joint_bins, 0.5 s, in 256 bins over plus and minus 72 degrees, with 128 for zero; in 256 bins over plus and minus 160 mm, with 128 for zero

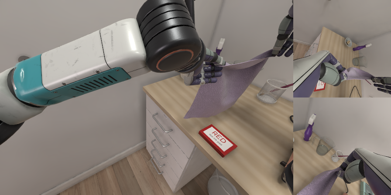R joints 48 130 -33 117 86 -89 91, 283 -590 1072, 0 0 -100, 3 -100 0, 0, tips 15 42 123, 19 53 120, 5 49 123, -12 48 120, -28 50 106. L joints 92 -7 -73 111 53 -65 163, 319 -352 1069, -30 -94 -18, -74 11 66, 0, tips 14 -42 123, 19 -53 120, 4 -50 124, -12 -48 120, -28 -50 106. Torso joints 287. Camera 150 -43 1204, 67 -39 -63, -50 -86 0

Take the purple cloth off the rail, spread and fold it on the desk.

128 128 128 128 128 128 128 0 128 128 128 128 128 128 128 128 128 128 128 128 128 128 128 128 128 128 128 128 128 128 0 128 128 128 128 128 128 128 128 128 128 128 128 128 128 128 128
